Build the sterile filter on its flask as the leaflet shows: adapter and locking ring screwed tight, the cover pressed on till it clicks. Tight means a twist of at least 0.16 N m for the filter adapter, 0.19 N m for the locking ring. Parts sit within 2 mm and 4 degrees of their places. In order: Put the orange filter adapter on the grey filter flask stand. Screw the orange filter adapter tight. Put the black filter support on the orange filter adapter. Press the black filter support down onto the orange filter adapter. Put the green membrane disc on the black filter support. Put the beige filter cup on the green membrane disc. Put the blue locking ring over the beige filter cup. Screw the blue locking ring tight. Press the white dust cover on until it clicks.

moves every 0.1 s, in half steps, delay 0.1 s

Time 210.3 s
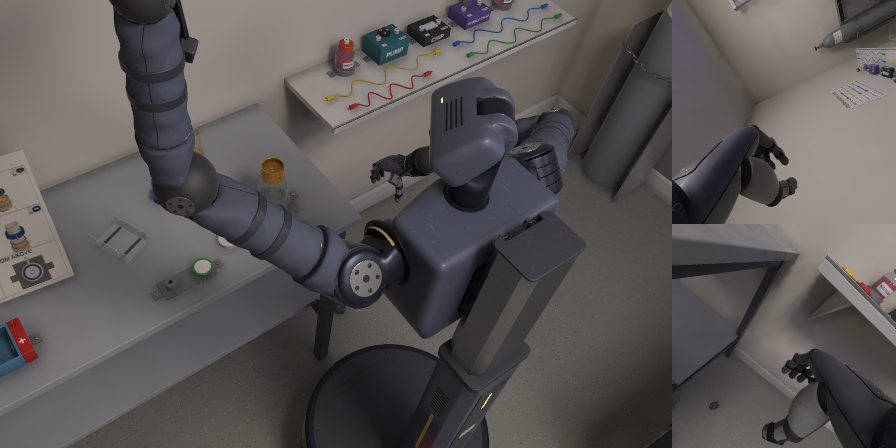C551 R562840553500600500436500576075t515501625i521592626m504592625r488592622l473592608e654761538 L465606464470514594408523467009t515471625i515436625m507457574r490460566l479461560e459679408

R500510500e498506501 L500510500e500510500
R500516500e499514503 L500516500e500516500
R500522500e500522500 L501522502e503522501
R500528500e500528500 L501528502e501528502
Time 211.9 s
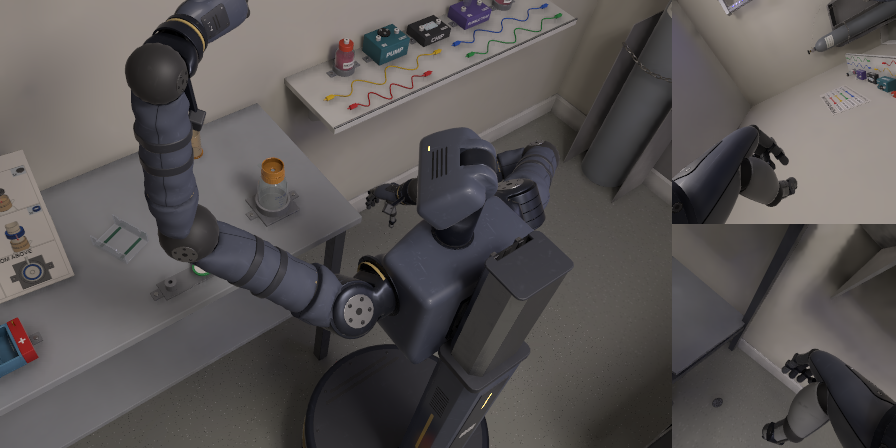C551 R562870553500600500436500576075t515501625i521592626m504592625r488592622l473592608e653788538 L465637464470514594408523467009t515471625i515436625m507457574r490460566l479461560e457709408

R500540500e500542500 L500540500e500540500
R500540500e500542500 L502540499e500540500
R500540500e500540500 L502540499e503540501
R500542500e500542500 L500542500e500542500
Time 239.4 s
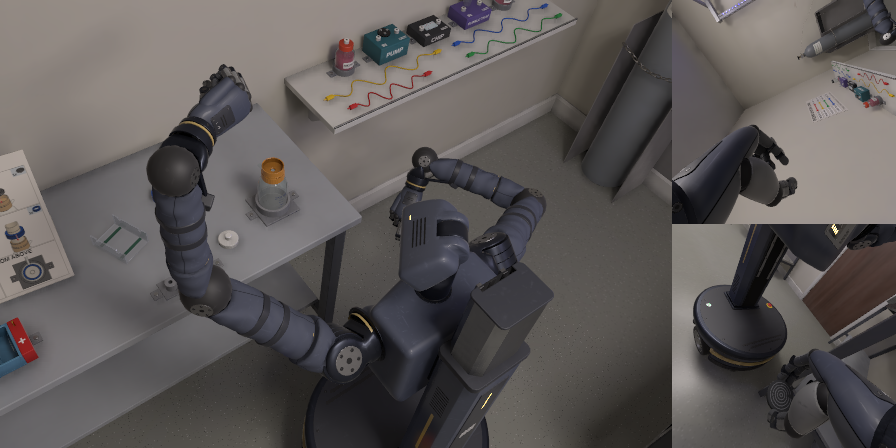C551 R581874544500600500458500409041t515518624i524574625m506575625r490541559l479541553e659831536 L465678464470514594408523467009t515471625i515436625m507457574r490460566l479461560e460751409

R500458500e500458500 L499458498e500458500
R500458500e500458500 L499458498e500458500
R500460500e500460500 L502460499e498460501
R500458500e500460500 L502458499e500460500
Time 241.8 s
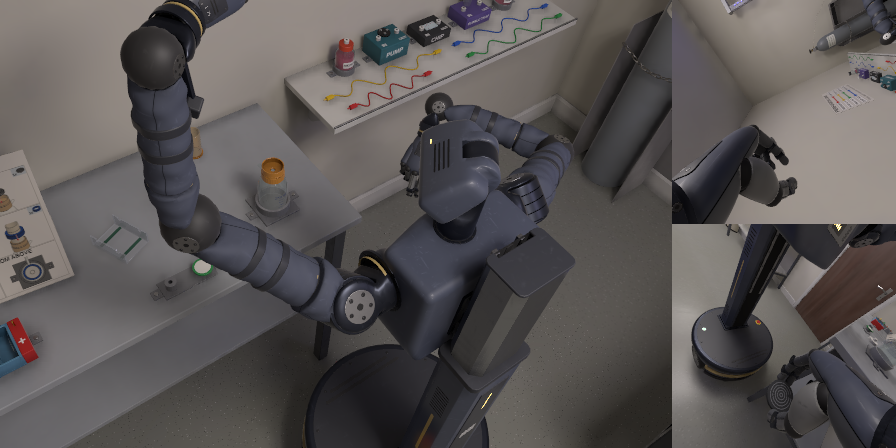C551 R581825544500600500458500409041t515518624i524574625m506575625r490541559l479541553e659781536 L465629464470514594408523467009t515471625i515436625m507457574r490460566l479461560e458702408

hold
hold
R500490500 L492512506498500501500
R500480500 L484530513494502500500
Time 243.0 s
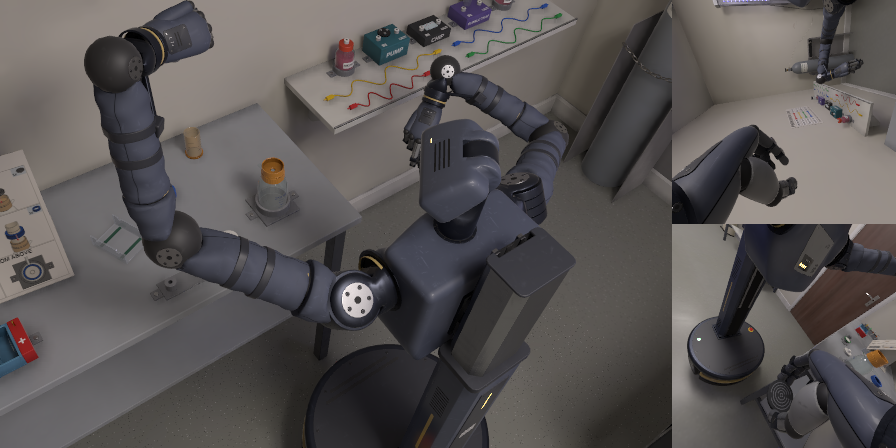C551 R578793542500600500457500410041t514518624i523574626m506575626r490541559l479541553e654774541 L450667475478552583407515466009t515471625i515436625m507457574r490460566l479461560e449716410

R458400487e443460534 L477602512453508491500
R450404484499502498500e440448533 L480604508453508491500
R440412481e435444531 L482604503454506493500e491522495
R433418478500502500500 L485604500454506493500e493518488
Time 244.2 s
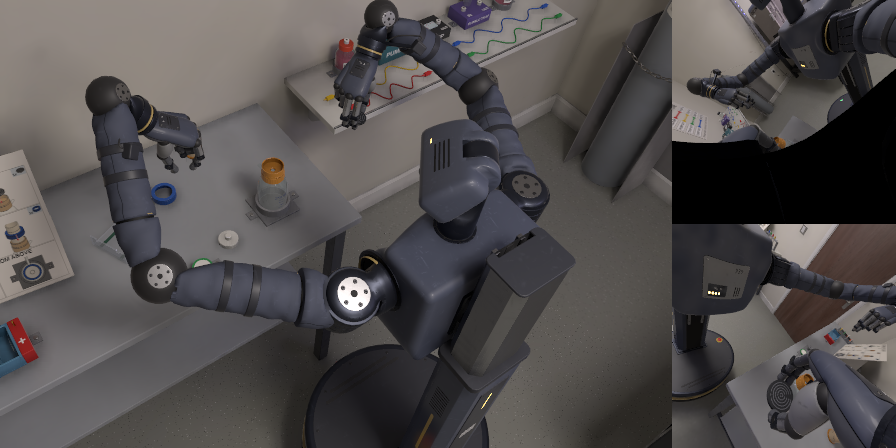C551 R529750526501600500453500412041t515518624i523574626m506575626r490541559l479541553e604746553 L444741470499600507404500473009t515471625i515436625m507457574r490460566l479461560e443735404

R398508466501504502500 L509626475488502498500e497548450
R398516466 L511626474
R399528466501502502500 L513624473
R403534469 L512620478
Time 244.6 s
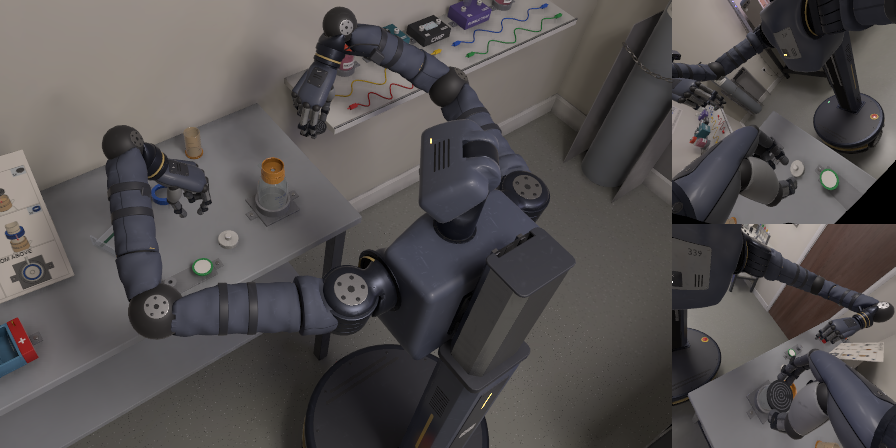C551 R506752519501600500451500413041t515518624i523574626m506575626r490541559l479541553e585743547 L446769464499600499403499474009t515471625i515436625m507457574r490460566l479461560e442746393

R416542474 L508606484
R431548479501502502500 L508590488
R451546486 L506572493
R468542491 L505554496
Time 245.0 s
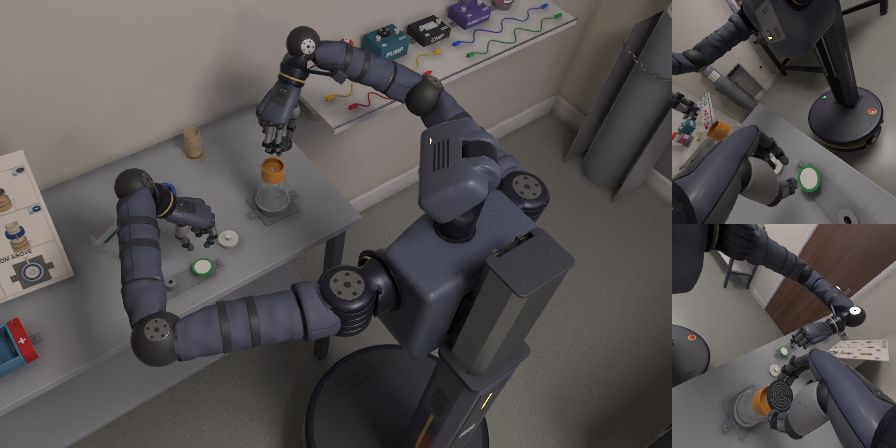C551 R489762513501600500450501413041t515518624i523574626m506575626r490541559l479541553e571744540 L448791461500600500403500474009t515471625i515436625m507457574r490460566l479461560e444753384

R485532495 L501536497
R495524498 L502524499
R498514501 L502514499
R500506500t502506499 L500508500
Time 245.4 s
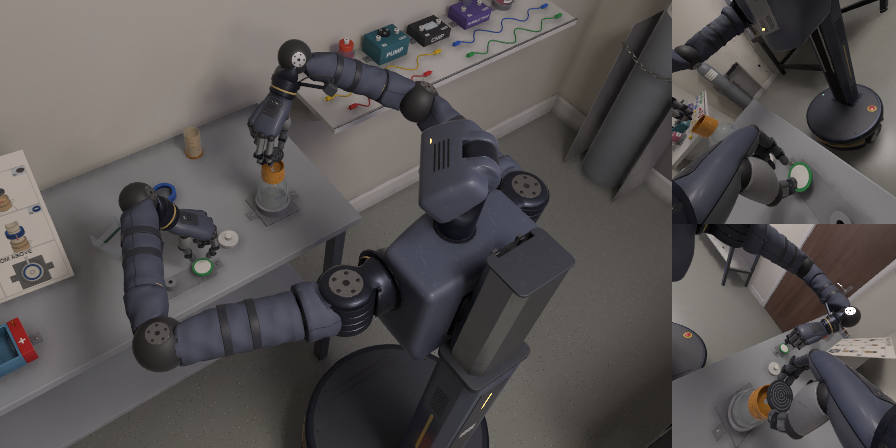C551 R486768512500600500450500413041t515518624i523574626m506575626r490541559l479541553e568747538 L448799461500600500403500474009t515471625i515436625m507457574r490460566l479461560e444755383

R500502500
hold
hold
hold
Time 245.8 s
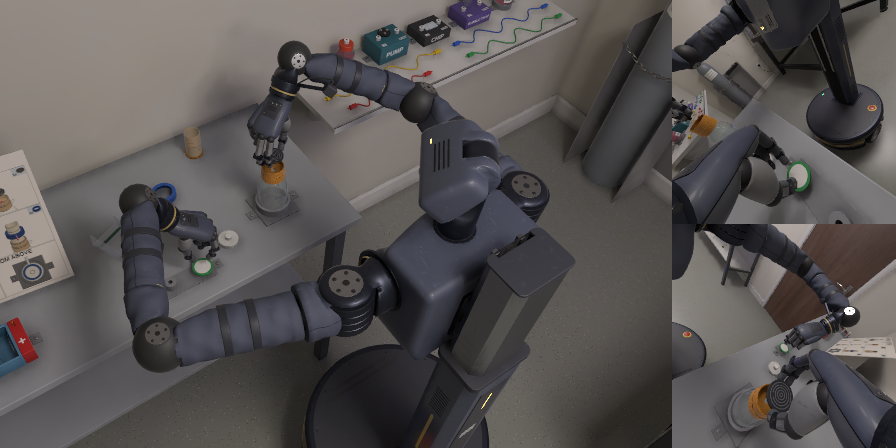C551 R485769512500600500450500413041t516518624i523575626m506575626r490541559l479541553e568748538 L448800461500600500403500474009t515471625i515436625m507457574r490460566l479461560e444755383

R502500499
hold
Rt499506499
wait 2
R500506500
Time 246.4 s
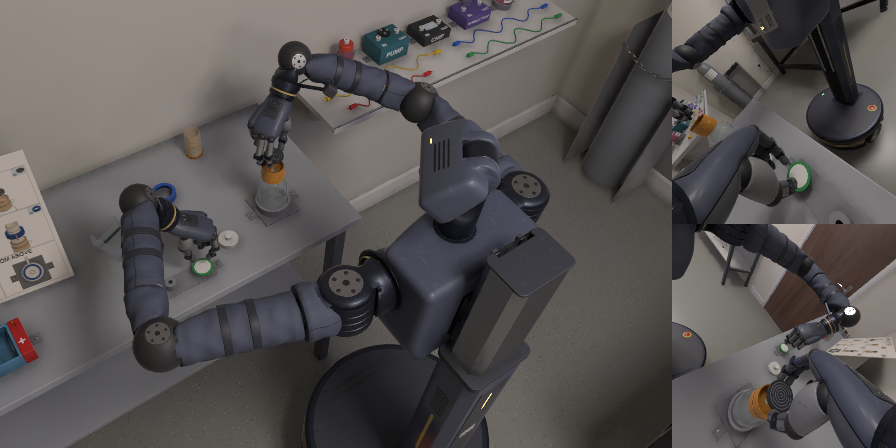C551 R486769512500600500450500413041t515518624i523574626m506575626r490541559l479541553e568748538 L448800461500600500403500474009t515471625i515436625m507457574r490460566l479461560e444755383

R498512501
R499518503
R501520502
R500520500
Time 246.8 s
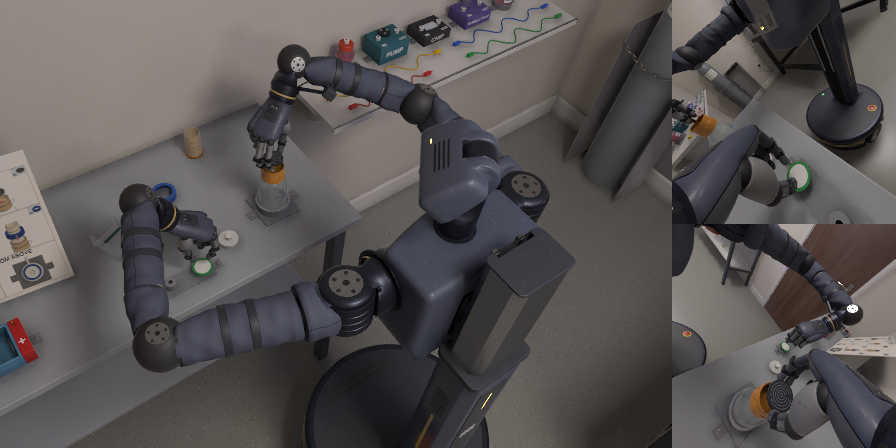C551 R485772512500600500450500413041t515518624i523574626m506575626r490541559l479541553e568749538 L448800461500600500403500474009t515471625i515436625m507457574r490460566l479461560e444755383

R500516500
R500512500
R500508500
hold
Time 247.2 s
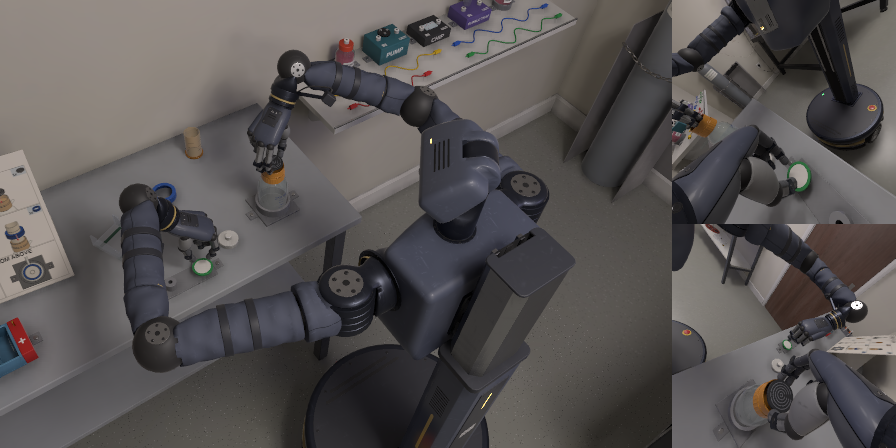C551 R485775512500600500450500413041t515518624i523574626m507575626r490541559l479541553e569751539 L448800461500600500403500474009t515471625i515436625m507457574r490460566l479461560e444755383

hold
R500504500
hold
hold
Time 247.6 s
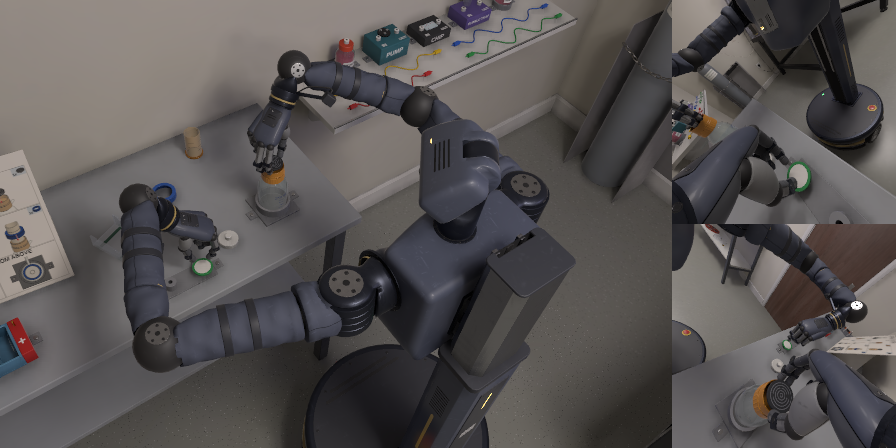C551 R485775512500600500450500413041t515518624i523574626m506574625r490541559l479541553e569751539 L448800460500600500403500474009t515471625i515436625m507457574r490460566l479461560e444755383

Rt500503500i500499500m500499500
Rt500501500i500501500m500500501
Rt500499500i500502500m500502500
Rt500498500i500503500m500503500
Rt500496500i500504500m500505500
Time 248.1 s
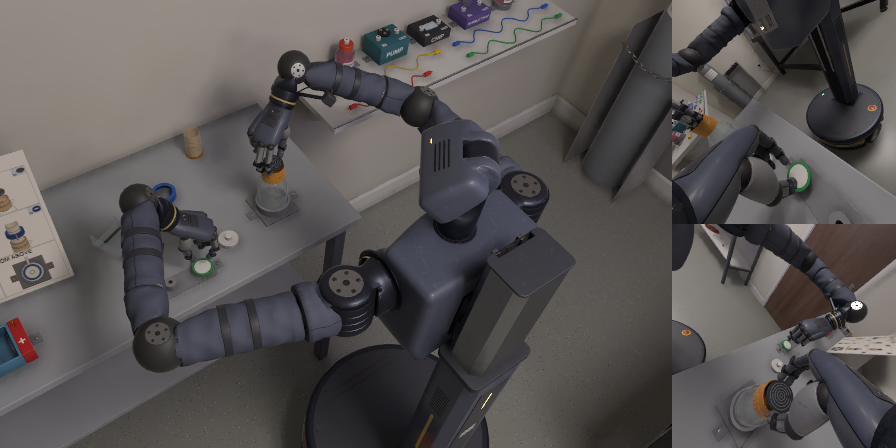C551 R485775512500600500450500413043t515516624i523575626m506574625r490541559l479541553e569751539 L448800460500600500403500474009t515471625i515436625m507457574r490460566l479461560e444755383

hold
Rm500505501
Rt501500500i500502500m500504500r500500502l500499501
Rt500501500m500502500r500499504l500500503
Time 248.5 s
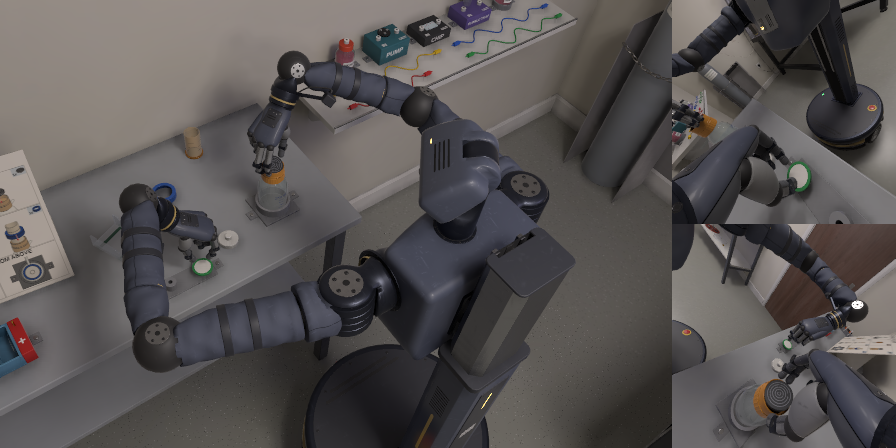C551 R485776512500600500450500413051t515513624i523579626m507579625r490541559l479541553e569752539 L448800461500600500403500474009t515471625i515436625m507457574r490460566l479461560e444755383

Rr500499504
Rr500499505l500500503
Rr500499503
Rm500499500r500500502l500500502
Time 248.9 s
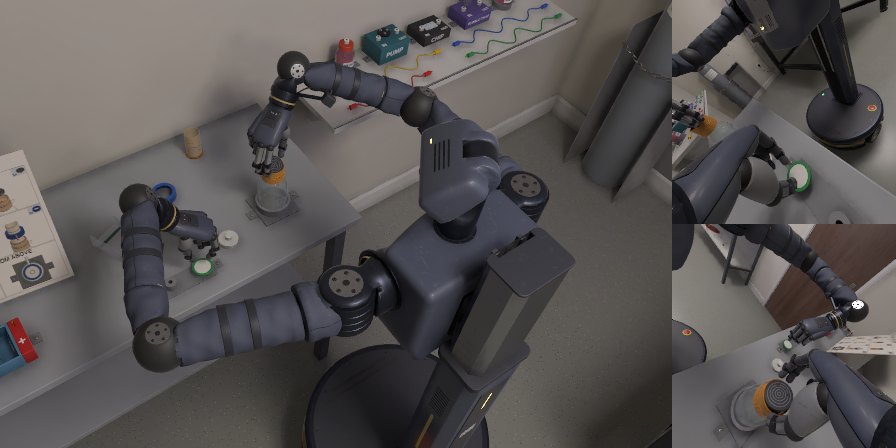C551 R485775512500600500450500413052t515514624i523580626m507581625r490540563l478541556e568752539 L448800461500600500403500474009t515471625i515436625m507457574r490460566l479461560e444755383

R502498499r500500502l500500501
R502492499
R500486500
R500480500l501499501
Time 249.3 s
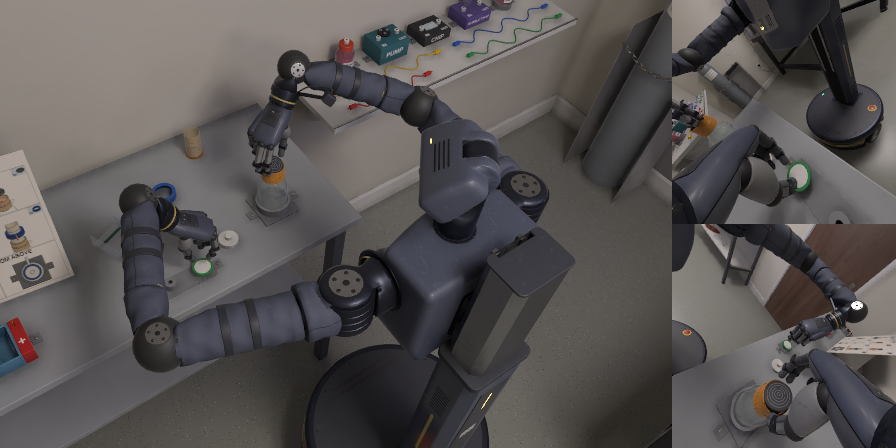C551 R485774512500600500450500413051t515514624i523580626m507580625r490540566l478540558e569751539 L448800461500600500403500474009t515471625i515436625m507457574r490460566l479461560e444755383

R497480497
R491482495
R487490490l500499501
R481496486
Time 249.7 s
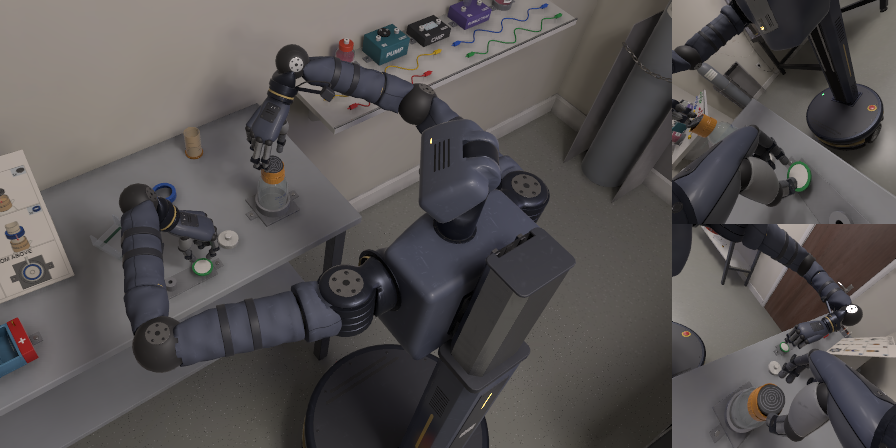C551 R484771511500600500450500413051t515514624i523580626m507580625r490540566l479540559e567749538 L448800461500600500403500474009t515471625i515436625m507457574r490460566l479461560e444755383

R479500485
R479502485
R484504487e492490490
R491504493e496488495
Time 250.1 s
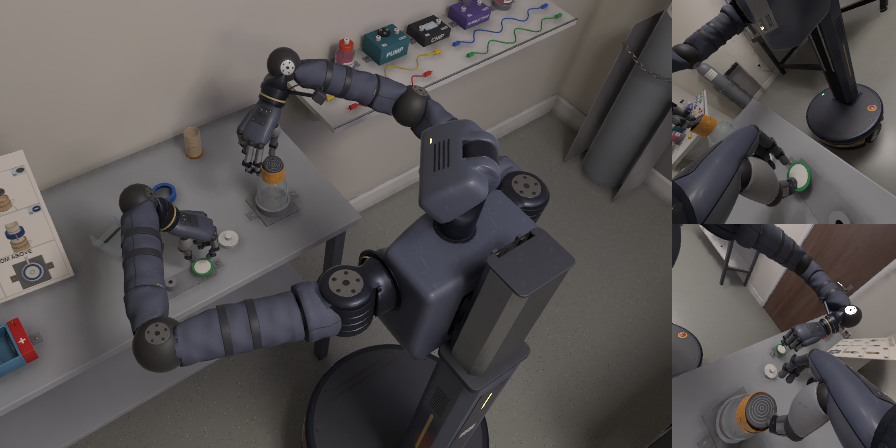C551 R480771508500600500450500413051t515514624i523580626m507580625r490540566l478539560e563747535 L448800460500600500403500474009t515471625i515436625m507457574r490460566l479461560e444755383

R496504495e502490499
R497506499e500492500
Re503492501
R501502502
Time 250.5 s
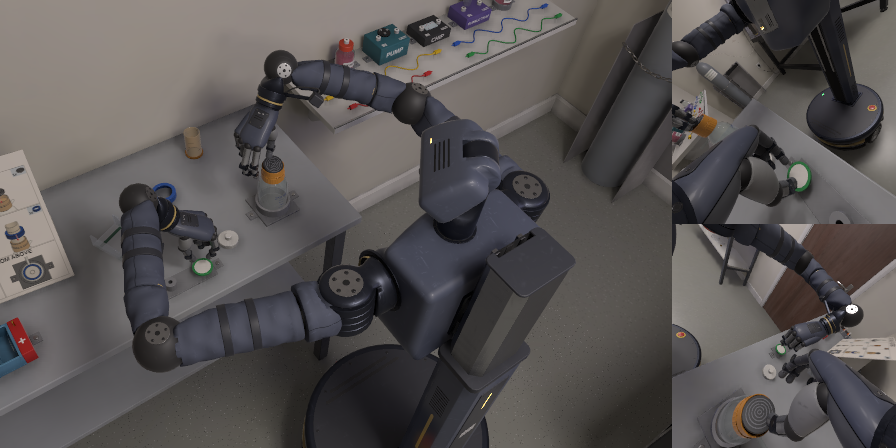C551 R478772507500600500450500413051t515514624i523580626m507580625r490540566l478539560e563745534 L448800461500600500403500474009t515471625i515436625m507457574r490460566l479461560e444755383

R500502500
R500504500e503496501
R500504500
R501502502
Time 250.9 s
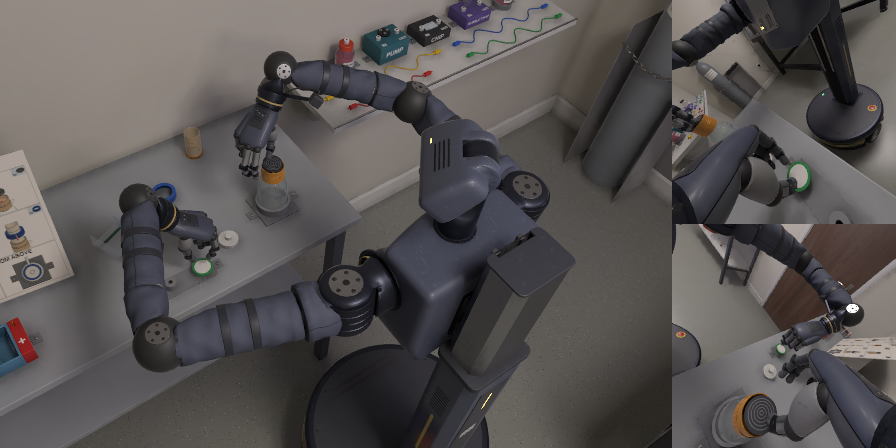C551 R478773507500600500450500413051t515514624i523580626m507580625r490540566l478539560e563744534 L448800461500600500403500474009t515471625i515436625m507457574r490460566l479461560e444755383

R501502502
R501502502
R500504500
hold
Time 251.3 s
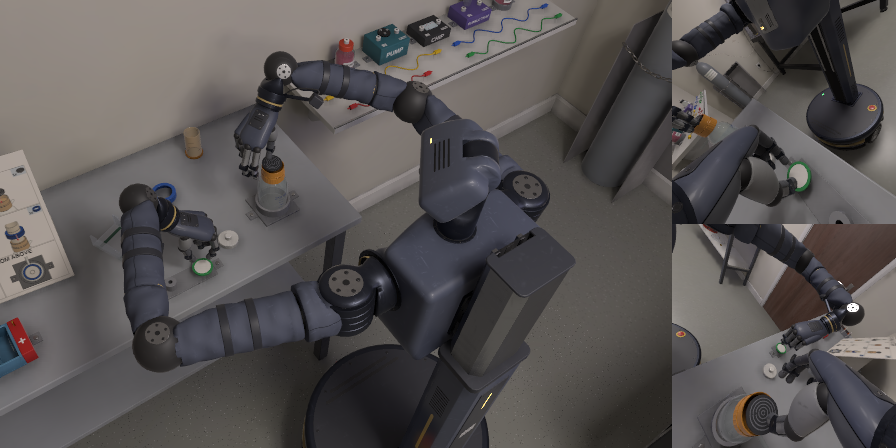C551 R478773508500600500450500413051t515514624i523580626m507580625r490540566l478539560e563744534 L448800461500600500403500474009t515471625i515436625m507457574r490460566l479461560e444755383

R498502501
hold
hold
Rt500499501
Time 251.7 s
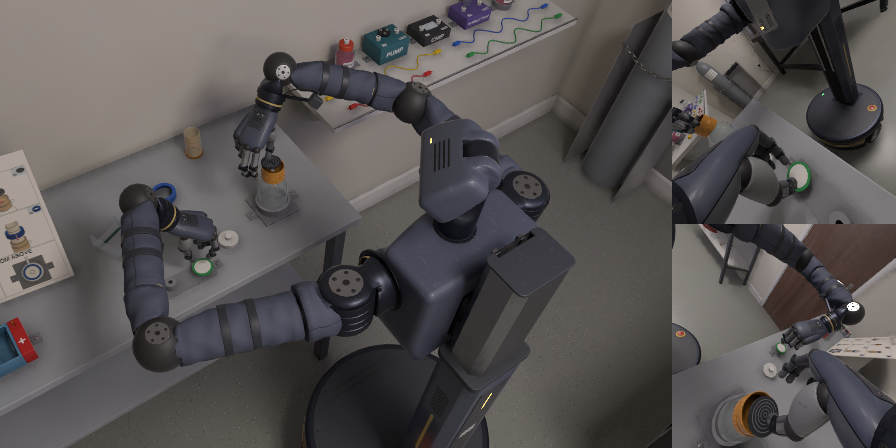C551 R478773508500600500450500413051t515514624i523580626m507580625r490540566l478539560e563744534 L448800461500600500403500474009t515471625i515436625m507457574r490460566l479461560e444755383

hold
hold
hold
R499500503t501500500
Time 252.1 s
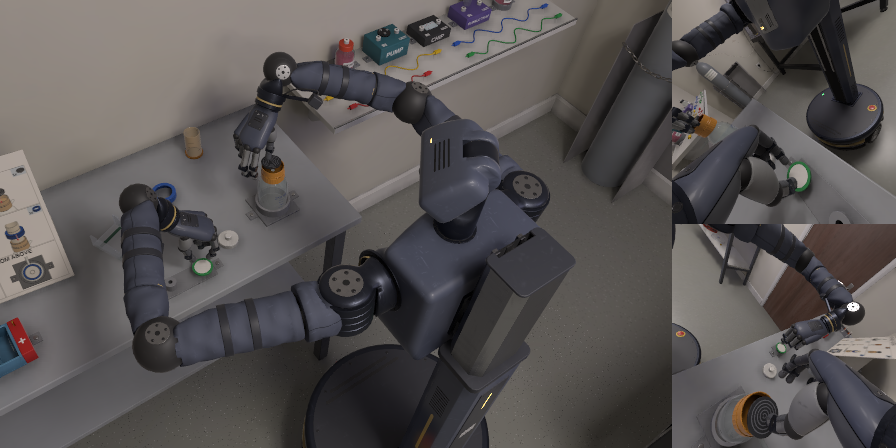C551 R478773508500600500450500413052t515513625i523580626m507580625r490540566l478539560e563744534 L448800460500600500403500474009t515471625i515436625m507457574r490460566l479461560e444755383

R498500505
R496500506e497490497
R496500506t500500499e497486497
R496502506e497488497
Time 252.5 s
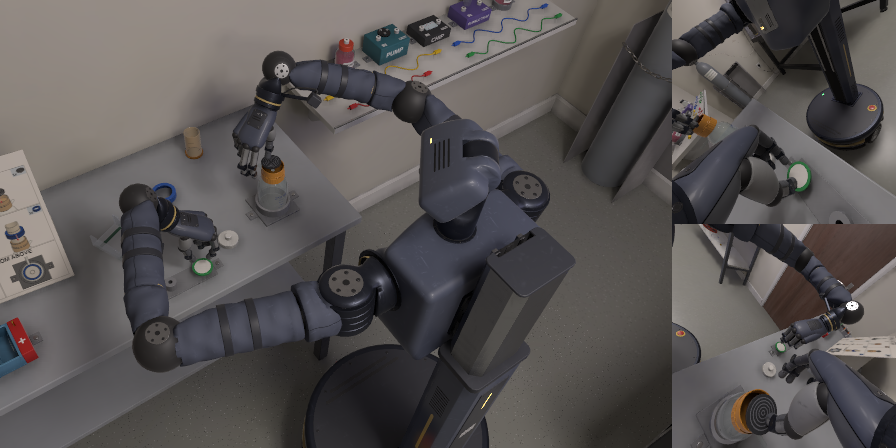C551 R477773509500600500450500413052t516513625i523580626m507580625r490540566l478539560e562743534 L448800461500600500403500474009t515471625i515436625m507457574r490460566l479461560e444755383

R497502503e499490498
R498502501e502492499
hold
hold
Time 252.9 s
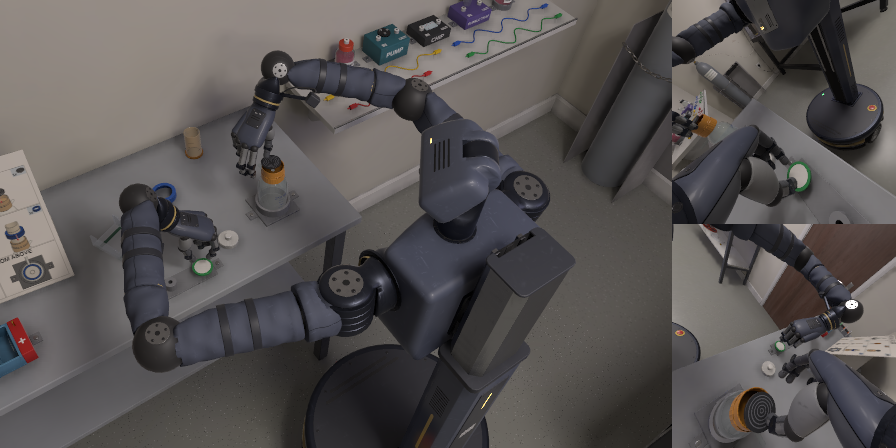C551 R477774509500600500450500413052t516513624i523580626m507580625r490540566l478539560e562741533 L448800460500600500403500474009t515471625i515436625m507457574r490460566l479461560e444755383

Rt499500501
hold
Rt499501501
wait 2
R500504500
R502504499t499500499e505492502
R503504497e508488503
